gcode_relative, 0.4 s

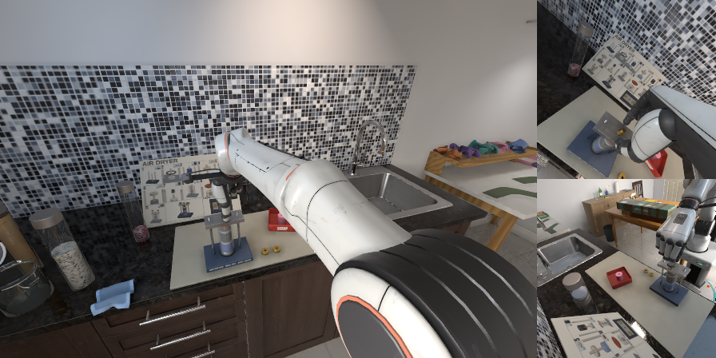R 635 143 196, 3 0 -100, 98 18 3, 20, tips 21 38 177, 22 96 179, 9 61 101, -14 56 92, -31 56 83. Camera 30 136 618, 86 -20 -46, -23 -97 0

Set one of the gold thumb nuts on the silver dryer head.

G91 G1 X0.3 Y-0.2 Z14.4 A0.0 B0.0 C0.0 S19.7
M100 (middle) 0.0 0.7 2.9
M100 (ring) 0.0 1.0 1.1
M100 (little) 0.4 -0.1 1.0
